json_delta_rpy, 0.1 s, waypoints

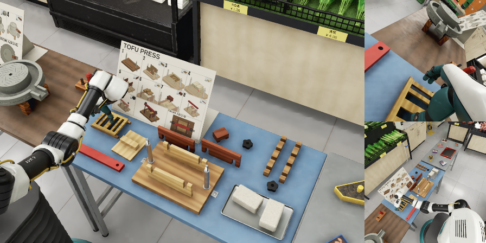R 575 7 49, 0 0 -100, 0 100 0, 74, tips 15 2 125, 23 91 125, 6 92 126, -10 40 66, -21 39 59. Base. Camera -142 -837 1228, 55 35 -76, 49 -87 -4

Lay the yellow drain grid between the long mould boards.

{"arm": {"position": {"x": -0.4, "y": -0.5, "z": -10.0}, "rotation": {"roll": 0.0, "pitch": 0.1, "yaw": -0.3}, "thumb": {"thumb_x": 0.1, "thumb_y": -0.9, "thumb_z": 0.0}, "index": {"index_x": 0.0, "index_y": 0.2, "index_z": 0.0}, "middle": {"middle_x": -0.1, "middle_y": -0.6, "middle_z": 0.3}, "ring": {"ring_x": -0.1, "ring_y": 0.1, "ring_z": -0.6}, "little": {"little_x": 0.3, "little_y": 0.0, "little_z": 0.0}}, "base": {"forward": 0.1, "left": 0.6, "turn_left": 0.0}}
